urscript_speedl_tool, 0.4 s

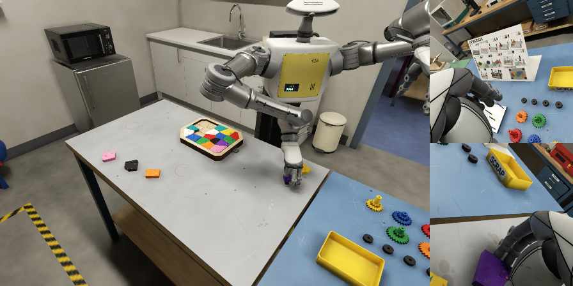R 309 674 703, 0 100 -2, -3 -2 -100, 41, tips 14 23 134, 25 80 136, 6 80 135, -11 43 67. L 577 304 635, 0 100 0, -9 0 100, 104, tips 9 10 133, 25 -112 135, 7 -113 135, -11 -113 131. Base. Camera 1543, 0 58 81, 100 0 0

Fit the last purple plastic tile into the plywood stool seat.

speedl(in_tool([-0.033, -0.023, -0.125, 0.02, -0.01, 0.38]), a=5) # right
rq_move(191) # right
set_thumb([-0.002, -0.002, 0.000]) # right
set_index([0.000, 0.000, 0.000]) # right
set_middle([0.000, 0.000, 0.000]) # right
set_ring([0.000, 0.003, -0.007]) # right
speedl(in_tool([0.000, 0.000, 0.000, 0.00, 0.00, 0.00]), a=5) # left
rq_move(0) # left
set_thumb([0.000, 0.000, 0.000]) # left
set_index([0.000, 0.000, 0.000]) # left
set_middle([0.000, 0.000, 0.000]) # left
set_ring([0.000, 0.000, 0.000]) # left
set_base([0.000, 0.000, 0.000])
